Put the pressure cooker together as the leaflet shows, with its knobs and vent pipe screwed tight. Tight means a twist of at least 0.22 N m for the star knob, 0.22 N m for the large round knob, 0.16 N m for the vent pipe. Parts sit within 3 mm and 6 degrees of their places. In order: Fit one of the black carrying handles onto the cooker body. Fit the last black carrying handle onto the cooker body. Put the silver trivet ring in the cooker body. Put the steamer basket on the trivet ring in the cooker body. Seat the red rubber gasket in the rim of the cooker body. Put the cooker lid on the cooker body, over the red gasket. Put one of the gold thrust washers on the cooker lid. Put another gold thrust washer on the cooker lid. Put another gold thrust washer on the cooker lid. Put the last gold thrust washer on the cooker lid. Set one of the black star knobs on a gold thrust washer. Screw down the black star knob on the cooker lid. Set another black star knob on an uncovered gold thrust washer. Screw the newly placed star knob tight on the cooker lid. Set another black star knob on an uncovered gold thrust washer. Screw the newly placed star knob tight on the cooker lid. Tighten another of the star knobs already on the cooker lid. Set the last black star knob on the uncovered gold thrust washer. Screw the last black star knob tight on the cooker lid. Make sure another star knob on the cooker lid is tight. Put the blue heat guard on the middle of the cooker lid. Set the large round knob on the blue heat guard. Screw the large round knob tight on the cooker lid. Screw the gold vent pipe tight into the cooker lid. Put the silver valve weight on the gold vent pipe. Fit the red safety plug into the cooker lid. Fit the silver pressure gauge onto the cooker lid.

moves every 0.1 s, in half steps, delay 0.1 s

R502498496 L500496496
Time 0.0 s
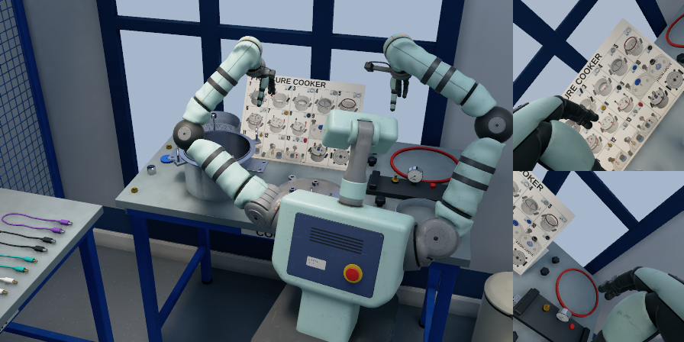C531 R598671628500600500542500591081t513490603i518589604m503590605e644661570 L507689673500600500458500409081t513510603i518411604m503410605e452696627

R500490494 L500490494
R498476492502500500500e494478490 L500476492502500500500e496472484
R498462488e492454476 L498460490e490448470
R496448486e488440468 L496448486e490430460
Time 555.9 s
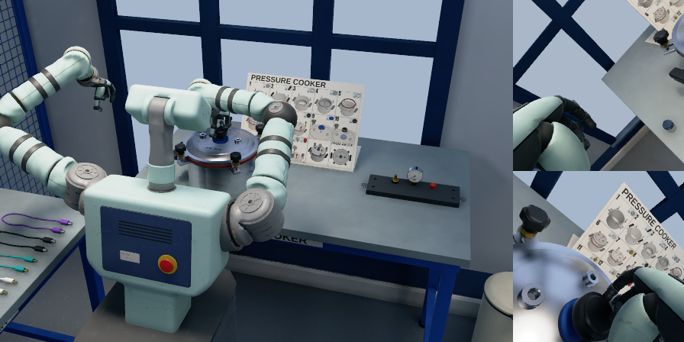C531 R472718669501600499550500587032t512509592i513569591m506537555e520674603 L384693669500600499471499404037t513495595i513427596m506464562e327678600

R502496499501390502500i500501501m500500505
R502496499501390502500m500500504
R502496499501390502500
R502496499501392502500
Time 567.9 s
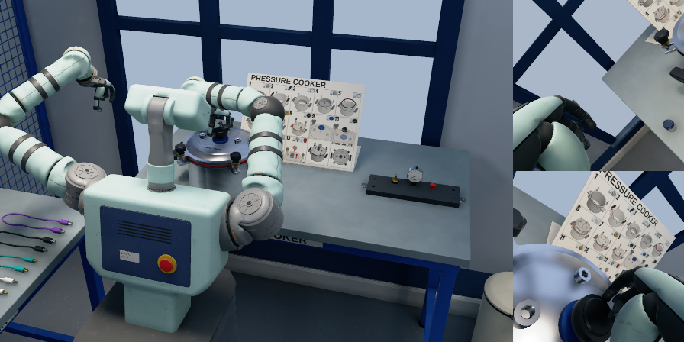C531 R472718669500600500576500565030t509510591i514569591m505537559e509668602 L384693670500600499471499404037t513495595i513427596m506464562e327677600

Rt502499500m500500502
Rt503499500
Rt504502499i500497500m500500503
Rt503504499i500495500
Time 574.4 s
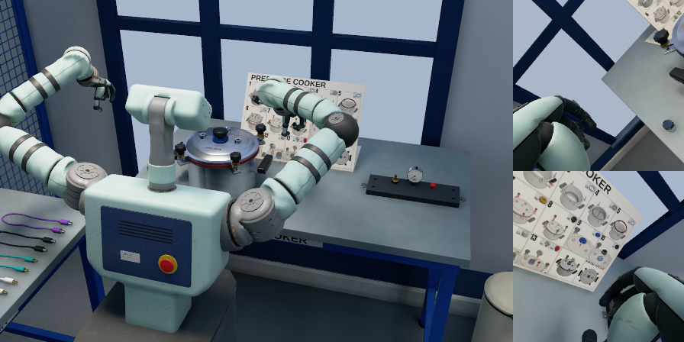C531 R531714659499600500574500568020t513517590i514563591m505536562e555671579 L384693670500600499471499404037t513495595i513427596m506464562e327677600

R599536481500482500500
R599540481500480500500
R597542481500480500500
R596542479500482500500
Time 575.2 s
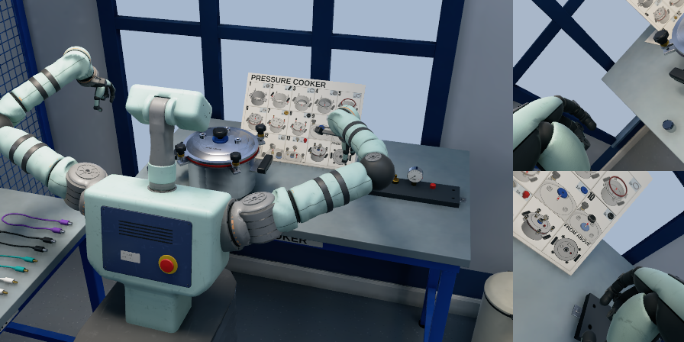C531 R575733651499600499551501586021t513516591i513564592m505536562e573687557 L384693669500600499471499404037t513495595i513427596m506464562e327677600

R601526480500482500500
R601524480500482500500
R593520482502484499500
R571514485502488499500
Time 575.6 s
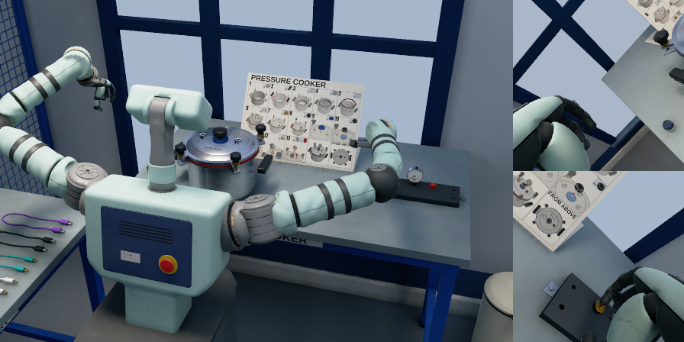C531 R597739647499600499538501592021t513516591i513564592m505536562e576692553 L384693669500600499471499404037t513495595i513427596m506464562e327677600

R545506489499492498500e496508516
R519500494499496498500
hold
hold
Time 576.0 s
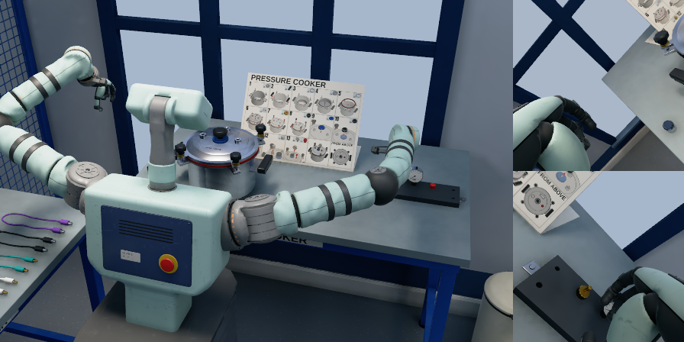C531 R609742645498600500532501595021t513516591i513564592m505536562e575694555 L384693669500600499471499404037t513495595i513427596m506464562e327677599

R499496498
B501500500
B509500500
B523499501
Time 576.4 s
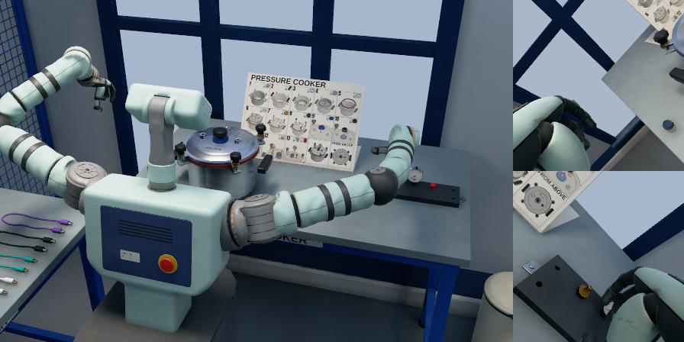C531 R609742645499600500532501595021t513516591i513564592m505536562e575694555 L384693670500600499471499404037t513495595i513427596m506464562e327677600

B535499501
B539499501
B535499501
B523499501
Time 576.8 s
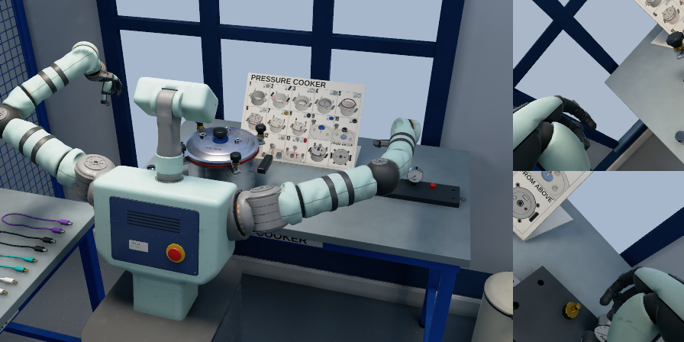C531 R613743659499600499532501595021t513516591i513564592m505536562e579695568 L388694683500600499472499404037t513495595i513427596m506464562e331677612

hold
hold
hold
hold
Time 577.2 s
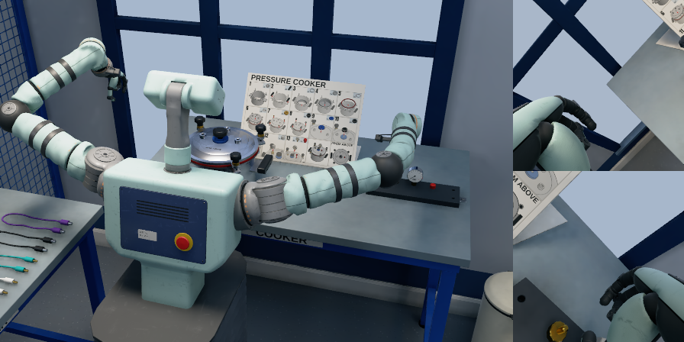C531 R614742664499600500531500595021t513516591i513564592m505536562e582694572 L389693687500600499472499404037t513495595i513427596m506464562e333677616

hold
hold
hold
hold
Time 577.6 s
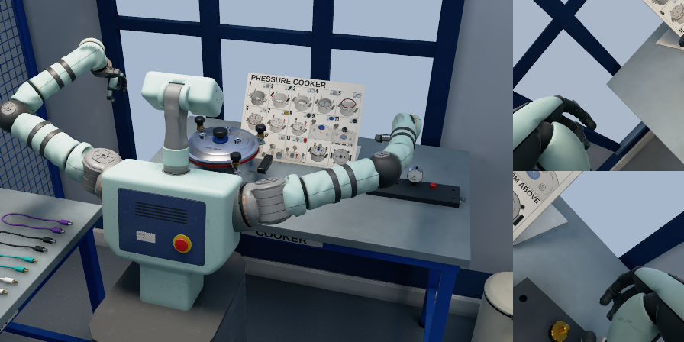C531 R614743664499600499531501595021t513516591i513564592m505536562e581695574 L389694688500600499472499404037t513495595i513427596m506464562e333677617

hold
hold
R499514502500498500500
R497528505499496498500
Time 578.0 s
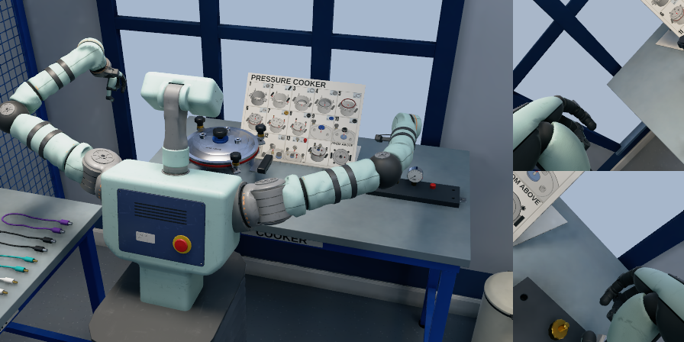C531 R614742664499600500531501595021t513516591i513564592m505536562e581694573 L389693687500600499472499404037t513495595i513427596m506464562e333677617

R497530503501496498500
R496526499502496499500
R497514497
hold
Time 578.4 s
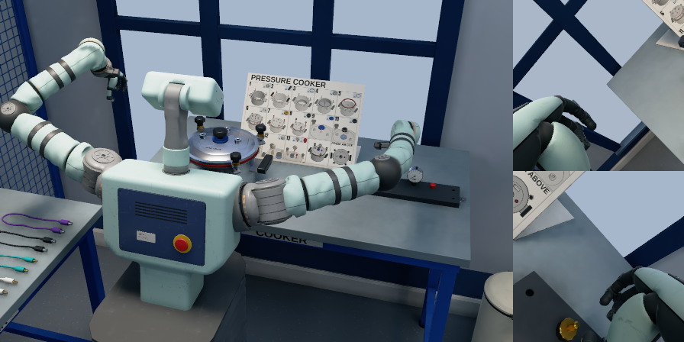C531 R614749665500600500529500596021t513516591i513564592m505536562e581697574 L389693687500600499472499404037t513495595i513427596m506464562e333677617

hold
hold
hold
R498496499
R496496499
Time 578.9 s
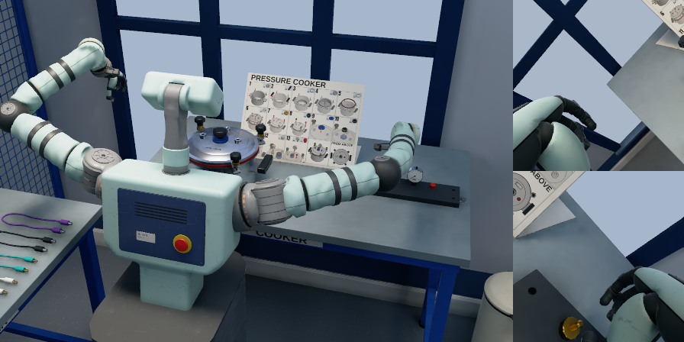C531 R614749665500600500528500596021t513516591i513564592m505536562e581698574 L389693687500600499472499404037t513495595i513427596m506464562e333677617

hold
R498496499
hold
hold
R499512498
